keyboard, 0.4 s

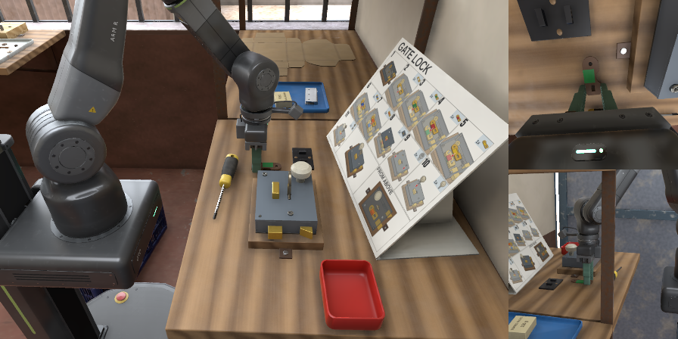R 0 522 723, 0 100 0, -4 0 -100, 27. Camera 537, -1 60 80, 100 1 0

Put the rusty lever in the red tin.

> d10 r64 s23 e6 x27
